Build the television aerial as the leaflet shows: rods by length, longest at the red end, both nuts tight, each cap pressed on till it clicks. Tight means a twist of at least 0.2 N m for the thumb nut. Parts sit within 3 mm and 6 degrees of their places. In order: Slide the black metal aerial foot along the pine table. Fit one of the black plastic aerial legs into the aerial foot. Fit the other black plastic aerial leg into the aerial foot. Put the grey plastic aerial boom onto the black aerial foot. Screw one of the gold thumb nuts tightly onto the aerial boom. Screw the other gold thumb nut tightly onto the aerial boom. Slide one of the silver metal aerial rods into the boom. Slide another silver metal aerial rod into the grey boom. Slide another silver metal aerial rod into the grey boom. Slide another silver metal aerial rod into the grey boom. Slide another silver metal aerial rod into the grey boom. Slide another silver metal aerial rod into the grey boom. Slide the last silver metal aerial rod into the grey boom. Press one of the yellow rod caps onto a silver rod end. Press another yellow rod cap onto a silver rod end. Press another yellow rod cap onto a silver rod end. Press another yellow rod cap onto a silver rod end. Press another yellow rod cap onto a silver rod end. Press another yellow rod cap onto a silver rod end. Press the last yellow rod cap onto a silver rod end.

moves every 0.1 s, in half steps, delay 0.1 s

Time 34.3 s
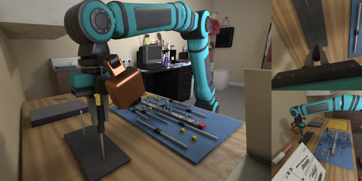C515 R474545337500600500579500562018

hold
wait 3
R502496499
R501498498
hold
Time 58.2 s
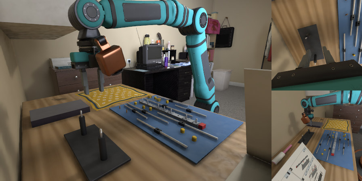C515 R463534368500600500580500561040

hold
R510498508
R523498515
R543502530
R563504543
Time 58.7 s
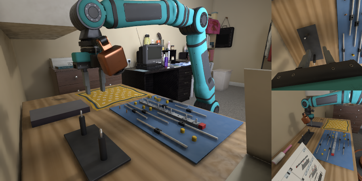C515 R464534369500600500580500561040

R586508556
R603510565500500500503
R613512571
R617512574500500500496
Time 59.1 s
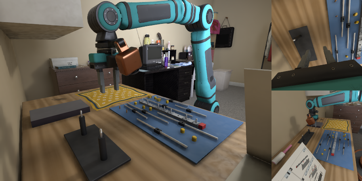C515 R476535376499600500579501561043

R618512578
R619512580
R618510582
R617510580
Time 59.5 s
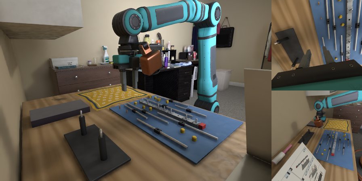C515 R493537388499600500579501561040

R618510578
R620514575500500500503
R615524574
R609536574500500500496
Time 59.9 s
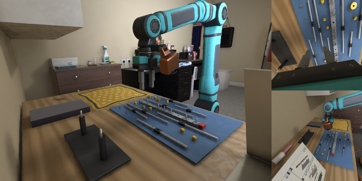C515 R511539399499600500579501561043

R597560567
R582580557
R563594541
R545596529
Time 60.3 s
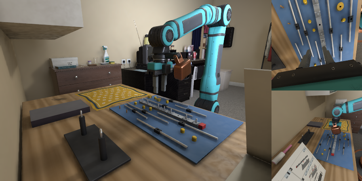C515 R525549409499600500579501561039

R530580519
R520558513
R513532509
hold
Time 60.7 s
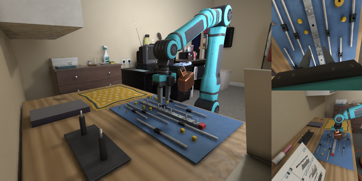C515 R530561412499600500580501561039

R505504503
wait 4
R500498500
hold
R498500501
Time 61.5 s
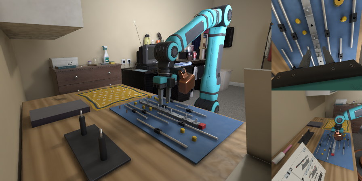C515 R530562412499600500580501561039

hold
hold
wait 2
R502502501
R502510501
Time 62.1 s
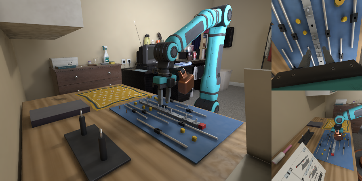C515 R530562412499600500580501561039

R504524499
R504538499
R504548499
R504552501
